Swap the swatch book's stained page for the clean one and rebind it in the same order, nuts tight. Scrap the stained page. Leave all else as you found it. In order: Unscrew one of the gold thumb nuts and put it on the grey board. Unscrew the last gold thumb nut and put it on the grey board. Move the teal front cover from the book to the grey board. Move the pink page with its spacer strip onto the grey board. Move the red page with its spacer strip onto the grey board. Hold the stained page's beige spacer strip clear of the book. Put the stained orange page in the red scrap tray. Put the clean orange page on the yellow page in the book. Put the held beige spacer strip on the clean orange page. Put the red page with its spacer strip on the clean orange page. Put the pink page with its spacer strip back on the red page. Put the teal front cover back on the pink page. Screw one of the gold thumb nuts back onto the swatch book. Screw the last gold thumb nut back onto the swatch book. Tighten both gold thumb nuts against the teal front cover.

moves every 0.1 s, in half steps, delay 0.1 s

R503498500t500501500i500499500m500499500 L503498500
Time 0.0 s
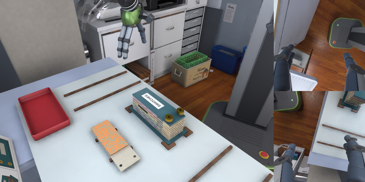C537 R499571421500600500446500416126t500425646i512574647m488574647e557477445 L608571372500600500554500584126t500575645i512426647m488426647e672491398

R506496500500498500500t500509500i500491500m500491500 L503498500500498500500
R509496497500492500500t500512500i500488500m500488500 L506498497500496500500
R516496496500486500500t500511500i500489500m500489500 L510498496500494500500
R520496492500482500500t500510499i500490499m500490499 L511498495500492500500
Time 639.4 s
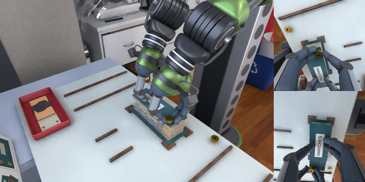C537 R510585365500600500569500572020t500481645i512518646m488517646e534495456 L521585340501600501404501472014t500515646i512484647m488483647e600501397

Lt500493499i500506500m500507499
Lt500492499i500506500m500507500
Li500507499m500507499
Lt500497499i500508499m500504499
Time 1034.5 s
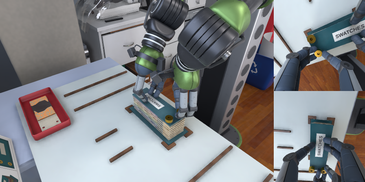C537 R510585365500600500569500572020t500481645i512518647m488518646e534495456 L530585348500600499491501600012t500515645i512485647m488487647e590499388

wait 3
Lt500499500i500501500m500501500
Lt500499500i500501500m500500501
Lt500502500i500498500m500498500
Lt500503500i500497500m500497500
Lt500504500i500496500m500496500
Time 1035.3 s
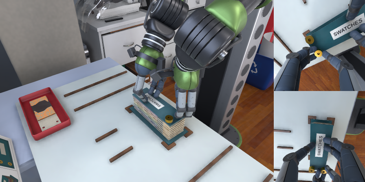C537 R510585365500600500569500572020t500481645i512518647m488518646e534495456 L530585348500600499498501600013t500516646i512485647m488486647e589499387

Lm500497500
Lm500497500
hold
L500500503500478500500
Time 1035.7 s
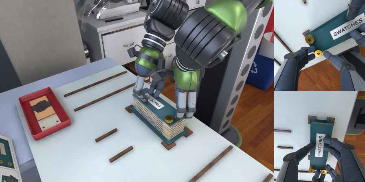C537 R510585365500600500569500572020t500481645i512518647m488518646e534495456 L530585348500600499498501600021t500519646i512481647m488482647e589499387

L499500501500442500500
L499500501500408500500
L497498500500392500500
Ri500502501 L494496500499388501500
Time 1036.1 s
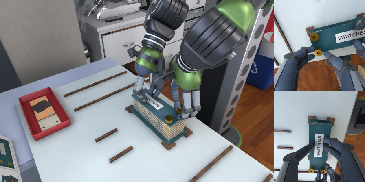C537 R510585365500600500569500572021t500481645i512518647m488518646e534495456 L530585348502600499462501593022t500520646i512481647m488481647e593500390

Ri500499500 L494500500499386501500
L497500500499386501500
L499500499499386501500
Ri500499500 L500500500499386501500
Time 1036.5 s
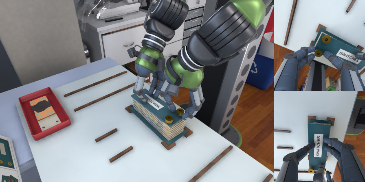C537 R510585365500600500569500572021t500481645i512518647m488518646e534495456 L529585348502600500412502547022t500520646i512481647m488481647e600501397

R501502501 L500500500499386501500
L500498500497408503500
L500498500497446503500
hold
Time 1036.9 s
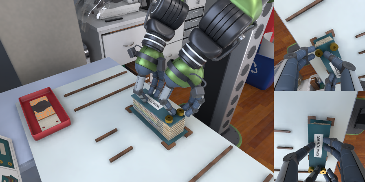C537 R510585365500600500569500572020t500481645i512517646m488518646e534495456 L529585347502600501401502485022t500520646i512481647m488481647e607501403

hold
hold
L500500503500500500500
hold
hold
L500498500
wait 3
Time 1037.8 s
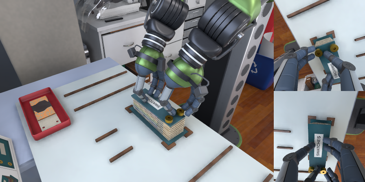C537 R510585365500600500569500572020t500481645i512517646m488518646e534495456 L529585347501600501402501481022t500520646i512481647m488481647e608501404

Lt500497500i500503500m500504500
Lt500495500i500505500m500506500
Lt500495500i500506500m500506500
Lt500499500i500501500m500502500
Lt500496499i500503499m500503499
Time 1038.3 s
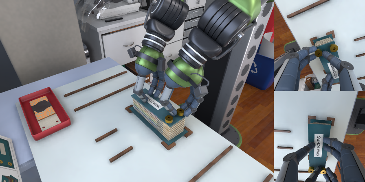C537 R510585365500600500569500572020t500481645i512517646m488518646e534495456 L529585347501600501402501481014t500516646i512484647m488486647e608501404

Lt500498499i500502499
L501500501500502500500t500496499i500504499m500503499
L503502503500522500500
L503502503500550500500
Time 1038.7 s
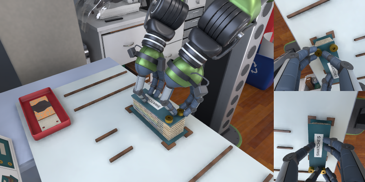C537 R510585365500600500569500572020t500481645i512517646m488518646e534495456 L529584347501600501402501482010t500514645i512486646m488488646e608501404

L501502504500570500500
L501502504500578500500
L501502504500580500500
L501502504500582500500
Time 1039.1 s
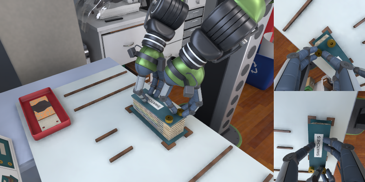C537 R510585365500600500569500572020t500481645i512518646m488518646e534495456 L529584348501600500403501522010t500514645i512486646m488488646e605501402

L501502504501582499500
L503502503501580499500
L503502503501580499500
L503500503503580500500
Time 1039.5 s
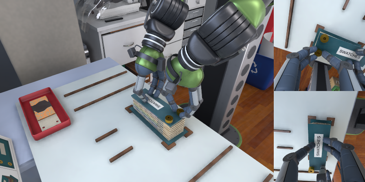C537 R510585365500600500569500572020t500481645i512517646m488518646e534495456 L529585348501600499425502567010t500514645i512486646m488488646e600501396

L501500501501580499500
L501500501500580500500
L501502501500580500500
L500502500500580500500
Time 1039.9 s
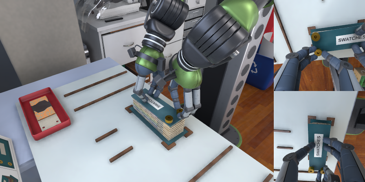C537 R510585365500600500569500572020t500481645i512517646m488518646e534495456 L530584348500600499466501594011t500514645i512484647m488489646e594500391

L499500501501558499500
L499498501501532499500
hold
hold
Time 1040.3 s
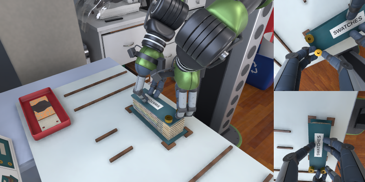C537 R510585365500600500569500572020t500481645i512517646m488518646e534495456 L530585348500600500498500600010t500514645i512483647m488489646e590499387

hold
hold
Lm500501500
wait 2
Lt500501500i500503499m500499500
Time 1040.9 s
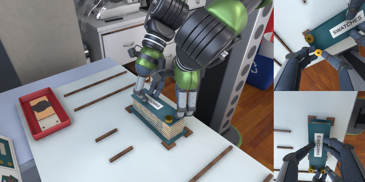C537 R510585365500600500569500572020t500481645i512517646m488518646e534495456 L530585348500600500498500600010t500514645i512483647m488489647e589499387

Lt500504500i500500499m500495500
Lt500506500i500498499m500492500
hold
L499500501
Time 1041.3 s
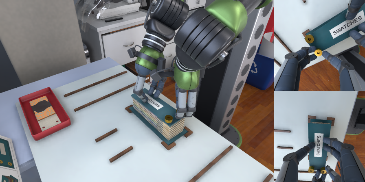C537 R510585365500600500569500572020t500481645i512517646m488518646e534495456 L530585348500600500498500600016t500517645i512482647m488485647e589499387

L500500503499494501500
L501500501499460501500
L501500501500424500500
L500498500500398500500
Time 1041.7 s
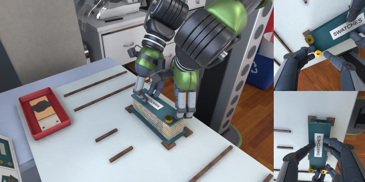C537 R510585365500600500569500572020t500481645i512517646m488518646e534495456 L530585348500600499491501600022t500520645i512481646m488481647e590499388

L497498500500390500500
L497498500500388500500
L497498500499386501500
L499498501499386501500
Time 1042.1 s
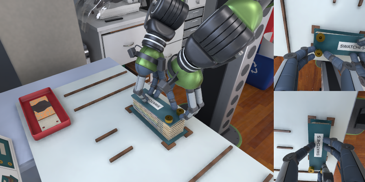C537 R510585365500600500569500572020t500481645i512517646m488518646e534495456 L529585348502600500433501574022t500520645i512481646m488481647e597501394

L500500500499386501500
L500500500499388501500
L500498500497394500500
L500498500499426501500
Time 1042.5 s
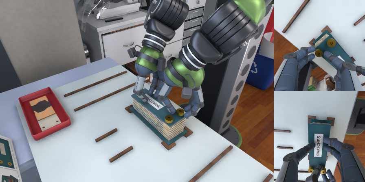C537 R510585365500600500569500572020t500481645i512517646m488518646e534495456 L529585347502600501401502513022t500520645i512481646m488481647e605501401

L499498501
hold
hold
hold
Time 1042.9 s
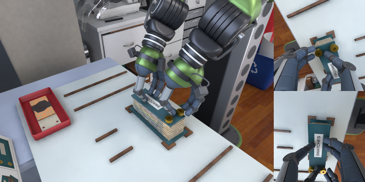C537 R510585365500600500569500572020t500481645i512517646m488518646e534495456 L529585347501600501402501481022t500520645i512481646m488481647e608501404

hold
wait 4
Lt500496500i500504500m500505500
hold
Lt500496500i500504500m500505500
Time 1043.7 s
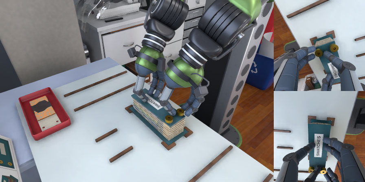C537 R510585365500600500569500572020t500481645i512517646m488518646e534495456 L529585347501600501402501481018t500518645i512483646m488483647e608501404

Lt500496500i500504500m500504500
Lt500498499i500501499m500502499
Lt500497499i500502499m500502499
Lt500499500i500501500
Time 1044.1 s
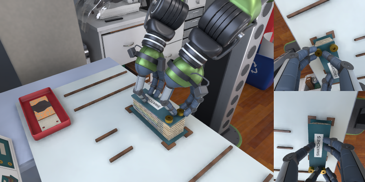C537 R510585365500600500569500572020t500481645i512517646m488518646e534495456 L529585347501600501402501481012t500515645i512485646m488487646e608501404

Lt500498500i500502500m500502500
L501500501500506500500
L501500501500530500500
L501500501500556500500
